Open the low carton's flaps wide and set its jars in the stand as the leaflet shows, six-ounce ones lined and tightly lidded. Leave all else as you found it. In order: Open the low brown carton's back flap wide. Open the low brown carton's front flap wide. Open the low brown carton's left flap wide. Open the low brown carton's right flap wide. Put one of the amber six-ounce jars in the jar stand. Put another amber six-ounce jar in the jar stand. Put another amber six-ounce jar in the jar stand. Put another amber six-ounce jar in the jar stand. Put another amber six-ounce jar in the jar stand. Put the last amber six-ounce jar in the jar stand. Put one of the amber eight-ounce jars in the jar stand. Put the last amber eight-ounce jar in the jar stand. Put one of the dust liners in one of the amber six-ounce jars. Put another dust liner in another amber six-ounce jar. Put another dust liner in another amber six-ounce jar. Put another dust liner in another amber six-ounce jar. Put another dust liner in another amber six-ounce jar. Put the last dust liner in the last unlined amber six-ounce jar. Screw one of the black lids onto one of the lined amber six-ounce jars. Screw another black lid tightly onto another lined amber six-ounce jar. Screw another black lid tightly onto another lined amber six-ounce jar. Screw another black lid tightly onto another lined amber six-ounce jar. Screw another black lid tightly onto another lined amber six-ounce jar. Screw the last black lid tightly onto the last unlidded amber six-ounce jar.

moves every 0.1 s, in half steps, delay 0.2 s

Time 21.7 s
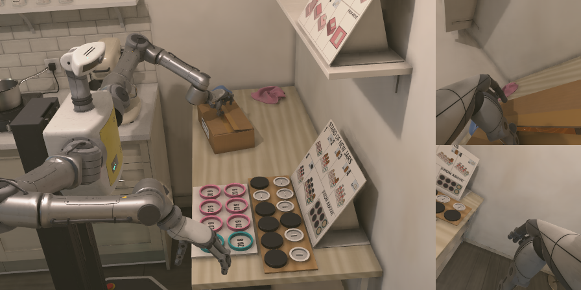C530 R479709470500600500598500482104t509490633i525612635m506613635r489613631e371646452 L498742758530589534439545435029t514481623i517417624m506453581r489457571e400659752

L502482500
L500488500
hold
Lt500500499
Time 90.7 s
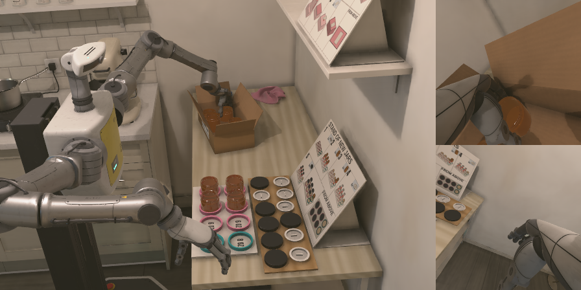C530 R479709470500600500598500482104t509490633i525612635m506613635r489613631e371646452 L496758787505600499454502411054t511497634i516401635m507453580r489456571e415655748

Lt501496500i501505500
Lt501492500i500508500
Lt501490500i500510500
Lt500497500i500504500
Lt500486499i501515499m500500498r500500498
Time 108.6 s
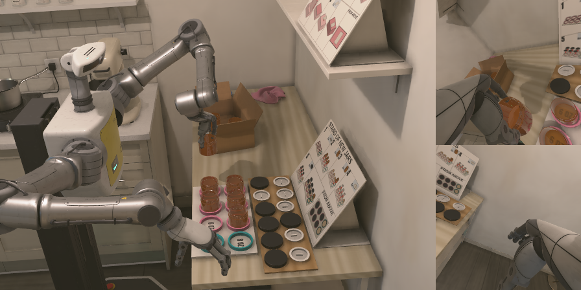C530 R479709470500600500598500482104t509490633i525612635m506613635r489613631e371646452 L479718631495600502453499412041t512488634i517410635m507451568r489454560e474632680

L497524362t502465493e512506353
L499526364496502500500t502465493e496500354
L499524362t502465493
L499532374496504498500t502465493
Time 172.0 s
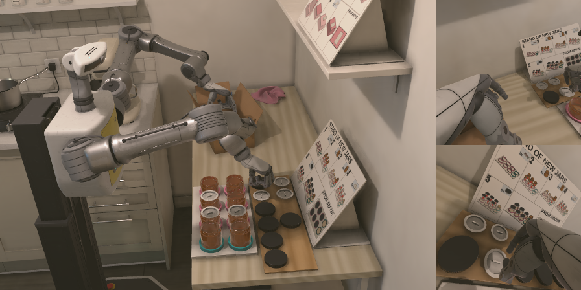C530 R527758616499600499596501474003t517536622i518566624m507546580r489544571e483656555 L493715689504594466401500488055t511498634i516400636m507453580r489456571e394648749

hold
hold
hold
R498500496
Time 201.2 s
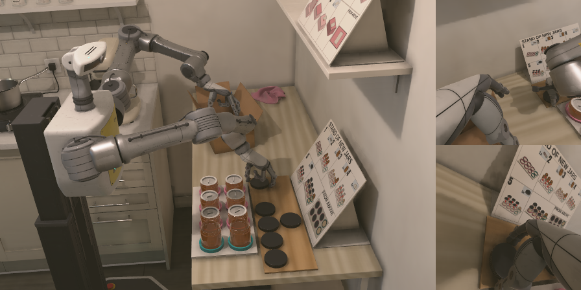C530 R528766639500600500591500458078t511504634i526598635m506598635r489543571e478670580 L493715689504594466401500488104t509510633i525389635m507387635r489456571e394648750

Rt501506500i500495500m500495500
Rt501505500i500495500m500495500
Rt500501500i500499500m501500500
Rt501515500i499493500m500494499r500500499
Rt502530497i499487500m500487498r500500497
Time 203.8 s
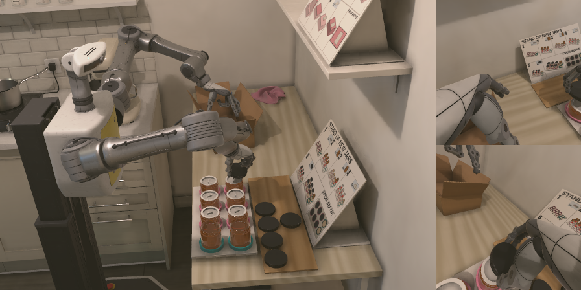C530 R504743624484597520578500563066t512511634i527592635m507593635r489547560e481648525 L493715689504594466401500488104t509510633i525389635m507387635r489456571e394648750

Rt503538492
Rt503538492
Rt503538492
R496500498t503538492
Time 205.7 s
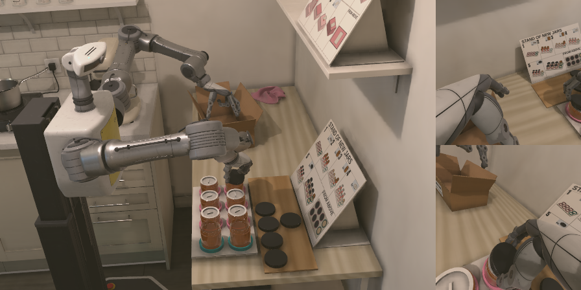C530 R502749625483597520577500564066t512511634i526592635m507593635r489547560e483652528 L493715689504594466401500488104t509510633i525389635m507387635r489456571e394648750

R492510506471500475500t503538492
R496508500481500483500t503538492
R500506496t503538492
R500504494t503538492
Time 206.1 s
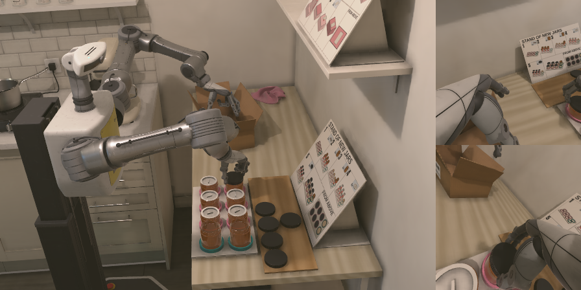C530 R501751627499600502577500564066t512511634i526592635m507593635r489547560e483649539 L493715689504594466401500488104t509510633i525389635m507387635r489456571e394648750

Rt503539492
R498502496498500500500t503538492
R498502498t503538492
Rt503538492
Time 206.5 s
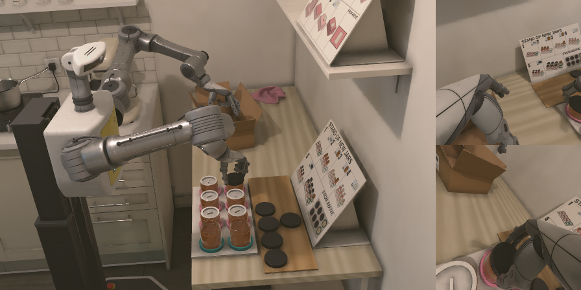C530 R501752626500600501577499564066t512511634i526592635m507593635r489547560e483649540 L493715689504594466401500488104t509510633i525389635m507387635r489456571e394648750

Rt503539492
R498506496t503539492
R498510498500504500500t503538492
R498510498500524500500t503538492m500480497
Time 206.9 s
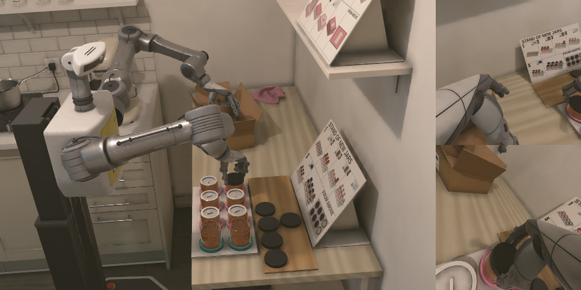C530 R501752626501600500577499564066t512511634i526592635m507593635r489547560e483649540 L493715689504594466401500488104t509510633i525389635m507387635r489456571e394648750

R498510498500550502500t503539492e503514538
R498510498498576502500t503539492
R498510498498594500500t503539492
R498510498498602500500t503539492
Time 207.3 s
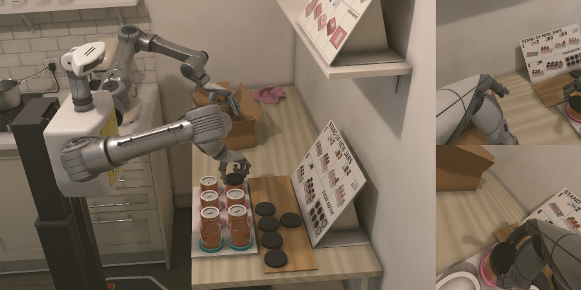C530 R502752626500600501589499545066t512511634i526592635m507593635r489547560e483650543 L493715689504594466401500488104t509510633i525389635m507387635r489456571e395648750

R498510498498604500500t503539492
R498510498498606500500t503539492
R498510498500604502500t503539492
R498510498500604502500t503539492
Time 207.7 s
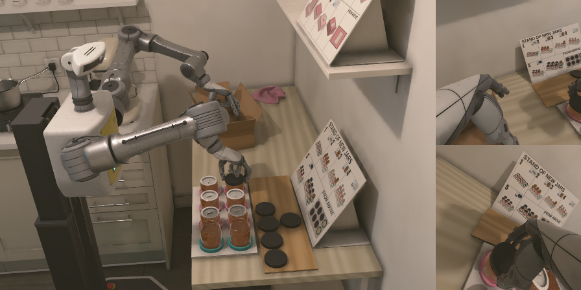C530 R502752626501600500597499475066t512511634i526592635m507593635r489547560e483654558 L493715689504594466401500488104t509510633i525389635m507387635r489456571e395648750

R498510496500604502500t503538492
R498510498498604502500t503539492
R496510498500604502500t503538492
R496510496500604502500t503538492e488548542
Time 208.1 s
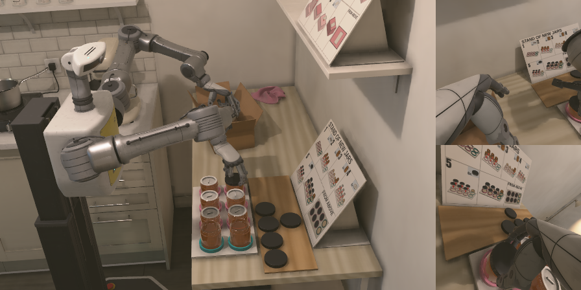C530 R502752626501600500547499412066t512511634i526592635m507593635r489547560e481666573 L493715689504594466401500488104t509510633i525389635m507387635r489456571e395648749

R496510496502600500500t503538492e489542532
R498508498502584500500t503538492e493532522
R498508498502562500500t503538492e497528516
R498508498502534502500t503538492e498518512
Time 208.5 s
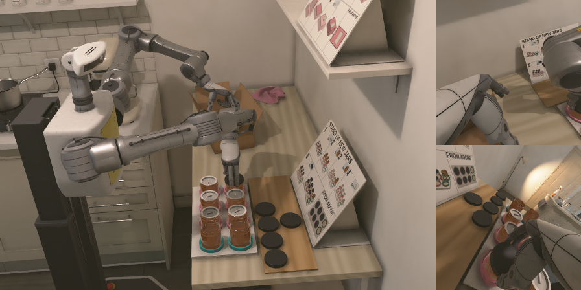C530 R502752626501600499480499402066t512511634i526592635m507593635r489547560e479673578 L493715689504594466401500488104t509510633i525389635m507387635r489456571e395648749

Rt503538492
R496508500502502500500t503538492
Rt503538492
Rt503538492
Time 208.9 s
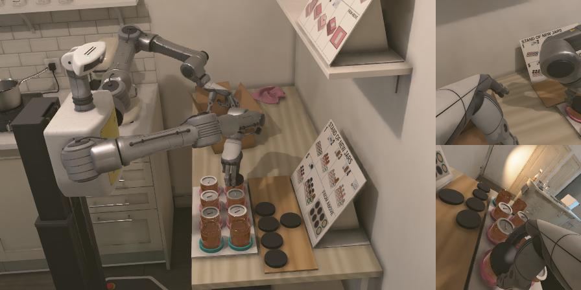C530 R502752626500600499466499406066t512511634i526592635m507593635r489547560e479674579 L493715689504594466401500488104t509510633i525389635m507387635r489456571e395648749

R496506500t503538492 L498498494t501495501i501500500m500502500
R496488500t503538492 L495498474498500500500t501493501i500503500m500505500
R496466498502496500500t503538492 L492496446494500498500i500503500m500505500
R498434496502480500500t503538492e498438498 L487492410490500498500i500501499m500505500
R496416490502458500500t503538492e494406490 L482488383486500499500
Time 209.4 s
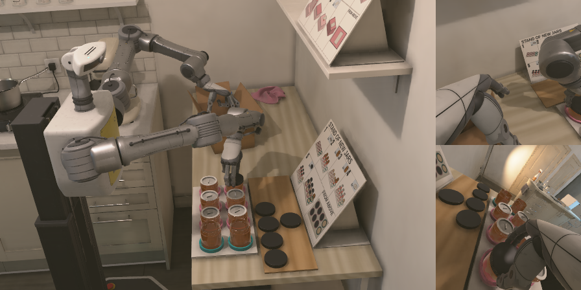C530 R502751626500600499466499406066t512511634i526592635m507594635r489547560e479672578 L493715686504593465401500488096t510504634i525393637m507390635r489456571e397648749

R489418462510434496500t503538492e504388442 L479488367484500499500
R479436429518420493500t503538492 L481490365482500497500t500499500i500492498
R476456395528412493500t503538492 L481490361482500499500t500493501i500494499m500503500r500500499
R471474375532410493500t503538492e504440294 L481492359484500499500t500501500i500494498m500501500r500501500e620486453
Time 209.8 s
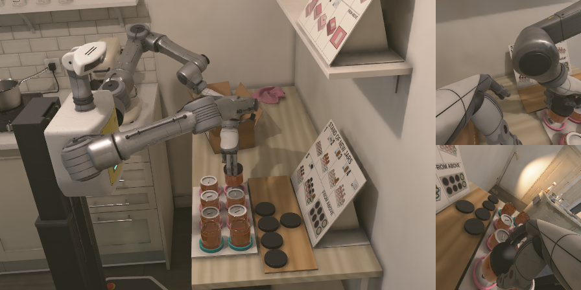C530 R501736622502600504501504400066t512511634i526592635m507593635r489547560e480650566 L490714663506589455401500488092t510503634i525397637m507394635r489456571e412646746

R467484371536414489500t503538492 L481492361484500499500i500501499m500499500e626488441
R465488373539418482500t503538492 L481492363482500497500t500502499i500502500m500499500e629494429
R465488377545422474500t503538492 L481496365482500499500t500501500i500503500m500499500
R465488381551428468500t503538492 L483502363484500499500r500499500
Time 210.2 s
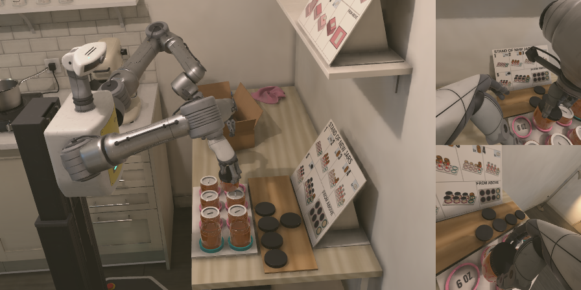C530 R496731598500596529560523424066t512511634i526592635m507593635r489547560e477640520 L487712633507583445401500488093t510503634i525392635m507395635r489457571e438643735

R468490391551436468500t503538492 L489518364488500498500t500501500
R472494401547442472500t503538492 L495534366492500498500e631548363
R479496423535456479500t503538492 L501550372e615554356
R488496446525472485500t503538492 L506560382498498498500e595562358
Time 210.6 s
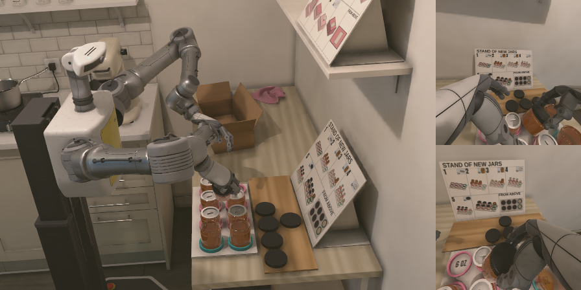C530 R490728577496580560593524473066t512511634i526592635m507593635r489547560e451647472 L485714605507577437401500488093t510503634i525394636m507394635r489456571e466650712

R495498476514486491500t503538492 L506564406
Rt503538492 L507562428
Rt503538492 L506556450
Rt503538492 L505546464
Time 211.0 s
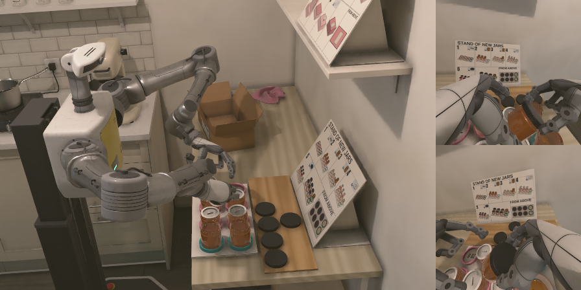C530 R488727567492571570598517494066t512511634i526592635m507593635r489547560e438649462 L486726582508577436401500488093t510504634i525394636m507394635r489456571e481662687

Rt503538492 L501526482
Rt503538492
Rt503538492 L498500504
Rt503538492 L498500504
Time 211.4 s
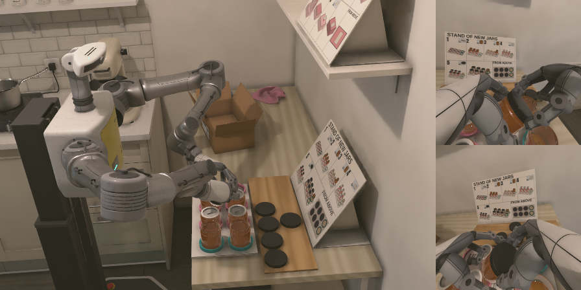C530 R488727567492571570598518494066t512511634i526592635m507593635r489547560e438649462 L487734574508576436401500488093t510504634i525394636m507394635r489456571e484668680

Rt503538492
Rt503538492
R498498502t503538492 L500498504
R500498506t503538492 L500500506
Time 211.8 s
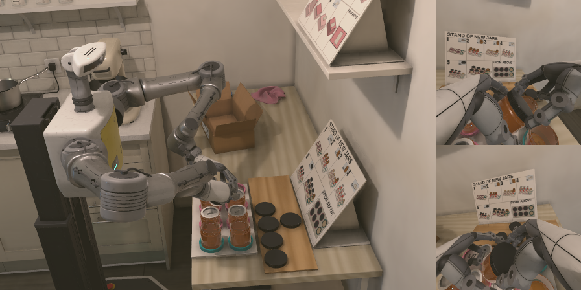C530 R488727567492571570598518494066t512511634i526592635m507593635r489547560e438649462 L487734575508576436401500488093t510504634i525394636m507394635r489456571e484668680

Rt503538492
R498498504t503538492
Rt503538492
Rt503538492 L498498502
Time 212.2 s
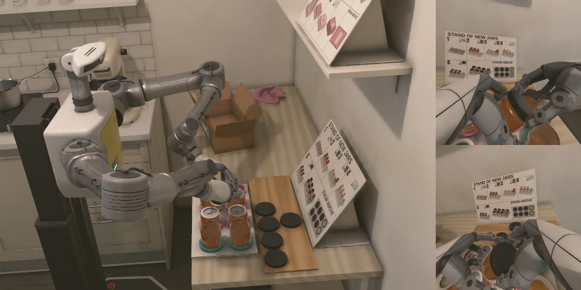C530 R488727568492571570598518494066t512511634i526592635m507593635r489547560e439649463 L487734575508576436401500488093t510504634i525394636m507394635r489456571e484669681

Rt503538492 Lm500501500
Rt503538492 Lt501496500i501503500m500504500
R496500504t503538492 Lt501493500i501507500m500507500
Rt503538492 Lt502491500i500509500m500510500
Rt503538492 Lt502490500i500510500m500511500
R498498502t503538492 Lt502490500i500510500m500511500
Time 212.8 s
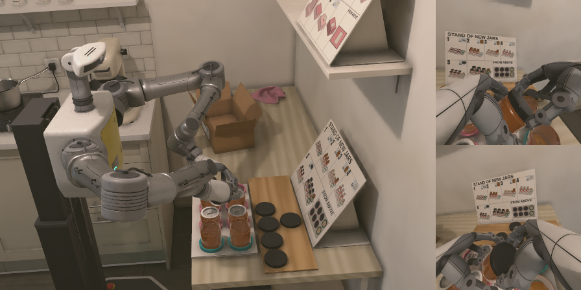C530 R488728568492571570598518494066t512511634i526592635m507593635r489547560e439650462 L487734575508576436401500488082t511498634i526400636m507400635r489456571e484669681

Rt503538492 Lt502489500i500511500m500510500
Rt503538492 Lt500502500i500511500m500502500
Rt503538492 Lt500492500i499503500m500504499
Rt503538491 Lt502476498i499508499m500510498r500500497
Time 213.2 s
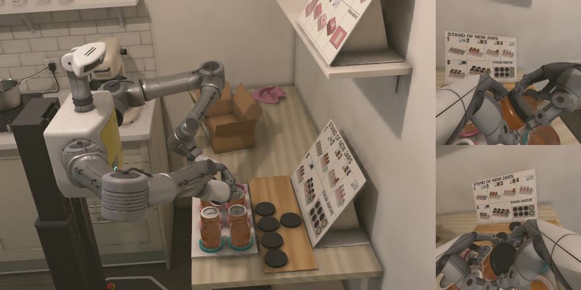C530 R488728568492571570598518494066t512511634i526592635m507593635r489547560e439649462 L487734575508577436401500488065t512491634i526410636m507410636r489456571e484669681

Rt503539491 L494496502t503461493i499514498m500516496
Rt503539492 Lt503461492i499517498m500517496r500500497
Rt503539492 Lt503460491i498520497m499520495r500500497
Rt503539492 Lt503461491m499521495r500500497
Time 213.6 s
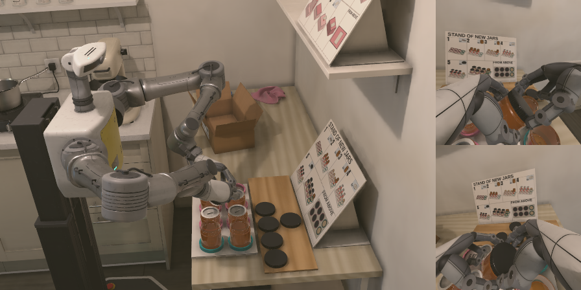C530 R488727568492571570598518494066t512511634i526592635m507593635r489547560e439649462 L487734575508577436401500487063t512489634i526410635m507410635r489456569e484668681

Rt503539492 Lt503462491r500500497
Rt503539492 L498498502t503461491r500499497
Rt503539492 Lt503461491r500499497
R498498502500504504500t503539492 Lt503461491r500499497
R498498502499520520500t503539492e517486515 Lt503461491
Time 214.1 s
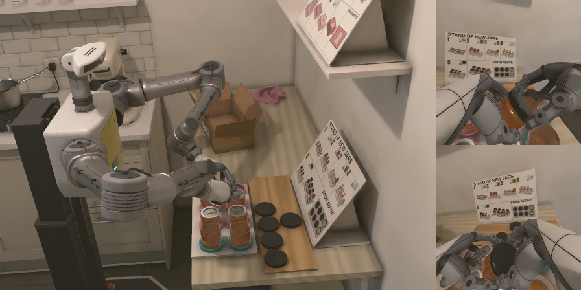C530 R488727568492571570598518494066t512511634i526592635m507593635r489547560e439649462 L487734575508577436401500488062t512489634i525410635m507410635r489455563e484668681

R498500504495538536500t503539492 Lt503461491r500499498
R500500504492554554500t503539492 Lt503461491
R500500504493566566500t503539492 Lt503461491r500499499
R500498504491572572500t503539492e554476552 Lt503461491
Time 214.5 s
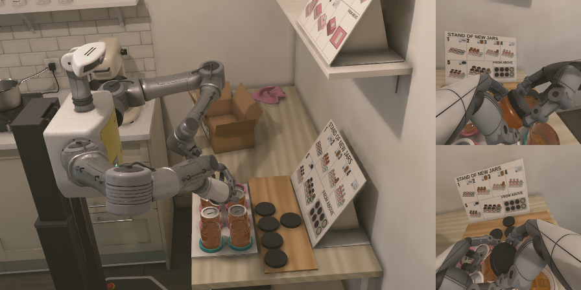C530 R488728568492570571587540471066t512510634i526592635m507593635r489547560e443646467 L487734575508577436401500488062t512489634i525410635m507410635r489454561e484668681

R500500502491572574500t503539492 Lt502461491
R498500502491572574500t503539492 Lt502461491
R498500502491572574500t503539492 Lt502461491
R498500502491572572500t503539492e546510542 Lt502461491
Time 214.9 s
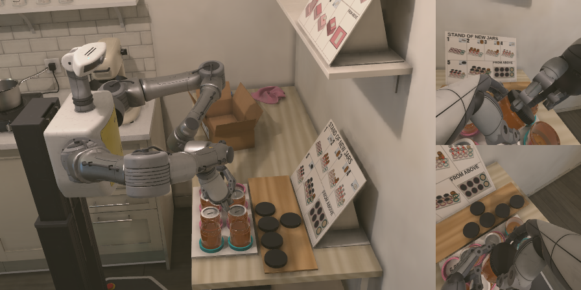C530 R489728568492570571532569435066t512511634i526592635m507593635r489547560e453643476 L487734575508577436401500488062t512489634i525410635m507410635r489454560e484668681

R500500502491572574500t503539492 Lt502461492
R500500502493572572500t503539492 Lt502461492
R498500502493574572500t503539492 Lt502461492
R498500502493574572500t503539492e527538515 Lt502461492i499519498
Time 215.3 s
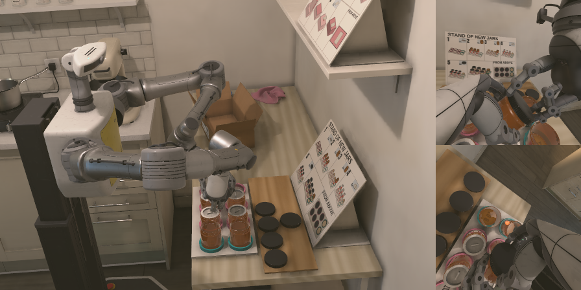C530 R489728568491571570460562432066t512511634i526592635m507593635r489547560e461646483 L487734575508577436401500488062t512489634i525410635m507411635r489454560e484668681

R498500502493572572500t503539492 Lt502461492
R498500502495572572500t503539492 Lt502461491
R498502502495574572500t503538492e506544492 Lt502461491
R498502500495574572500t503539492 Lt502461491
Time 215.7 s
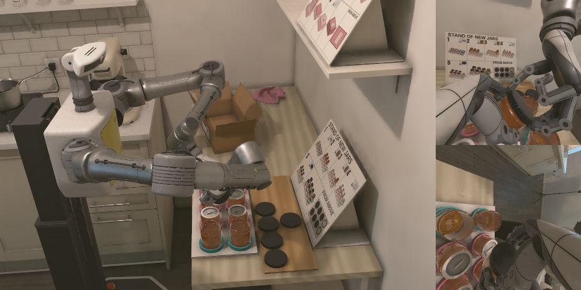C530 R489728568491571570409522465066t512511634i526592635m507593635r489547560e464654484 L487734575508577436401500488062t512489634i526410635m507410635r489454560e484668681

R496500500493574570500t503538492 Lt502461491
R496500502493574570500t503539492 Lt502461491
R496500502493574570500t503539492 Lt502461491
R498500500493574570500t503539492e466524459 Lt502462492
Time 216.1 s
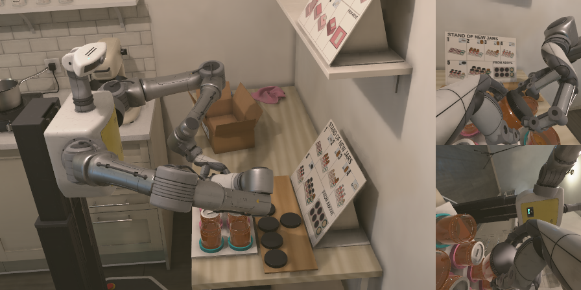C530 R488728568490571570406471516066t512511634i526592635m507593635r489547560e462661479 L487734575508576436401500488062t512489634i526410635m507410635r489454560e484668681

R498500500493576570500t503539492 Lt502462492
R496500502493576570500t503538492 Lt502462492i498520497
R496500502493572568500t503538492 Lt502462492
R496500500494562558500t504539492e453502462 Lt502462492
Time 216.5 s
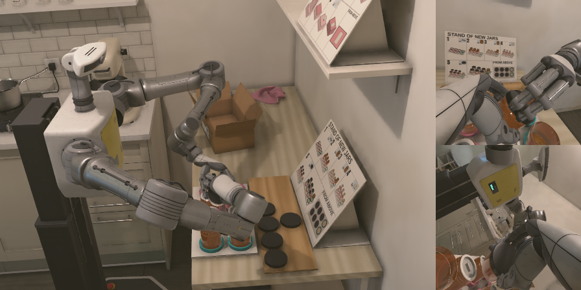C530 R488728568490571570450436558066t512511634i528591635m508593636r489547560e454665470 L487734575507576436401500488062t512488634i526410636m507410636r489454560e484668681

R498502500496546542500t504538492i495479498 Lt501463492
R498502498497526522500t504537492 Lt501463492
R500502498498514510500t504537492m498479496 Lt501463492
R500502498498508504500t504537492i494478498 Lt501462492
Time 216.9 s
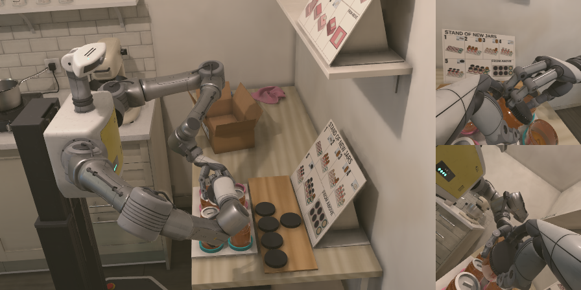C530 R488728568490570571490429569065t512512634i529593636m509594636r489547560e447664465 L487734575505577436401498490061t512488634i526411635m507411636r489453561e483668682

Rt504537492 Lt501462492
Rt504537492 Lt500473496i499513499m500515496
R498502500498504500500t505537492 Lt500492500i500504500m500504499
R498502500498502498500t505537492 Lt500501500i500499500m500499500
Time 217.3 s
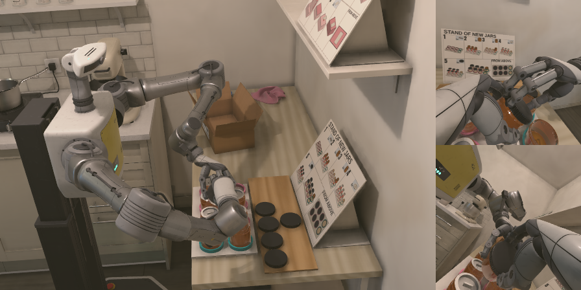C530 R488728568491570571491429569065t512512634i529593636m508594636r489547560e447665464 L487734575505577436401498490061t512488634i526411635m507410636r489453561e483668682

R498502500498500498500t505537492 L498494506
R498500500498498498500t505537492i496477497 L496490508r500500501
R498498500500496496500t505537492 L495476520t500499500i500501500m499500500
R498498502500496496500t505537492 L493460536t500502500i500498500m500497500
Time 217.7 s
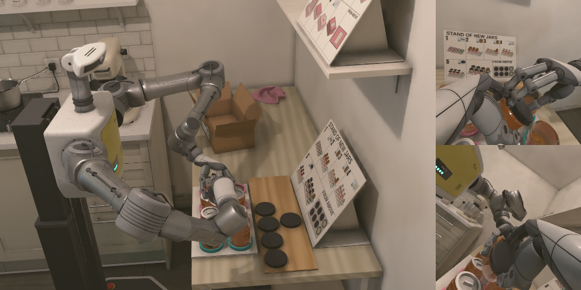C530 R488729568491570571489429569065t512512634i526593636m506593636r489547560e447665464 L487733575507577436401500488066t512491634i526408636m507408636r489454560e483668682

R498498502500494492500t505537492 L492442560t499506500i500494500m500493499r500501503e472442565
R498498506500488488500t505538492i497478498 L491430580t499508500i500491500m500492499r500501505
R501498516497478480500t505538492m501481496 L490428600t499508500i500490500m500491499r500501506
R505498532495468472500t505538492 L490436616t499508500i500490500m500491500r500501505
